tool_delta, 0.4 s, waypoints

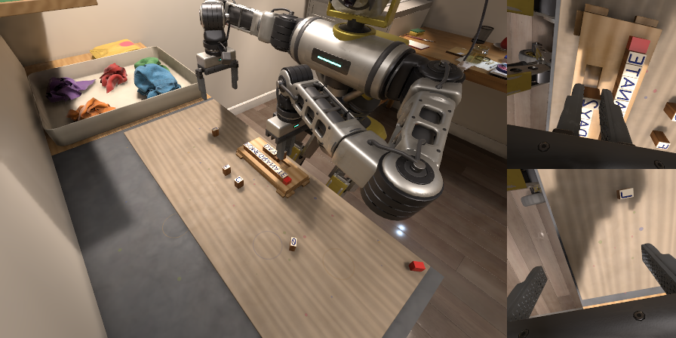R -105 381 713, 0 100 0, -78 0 -63, 110. L 94 438 473, 0 100 0, -79 0 -61, 19. Base. Camera 513, 1 73 68, 100 -2 0

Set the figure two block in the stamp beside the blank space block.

R500500500 L499500508500500500481 B500500500
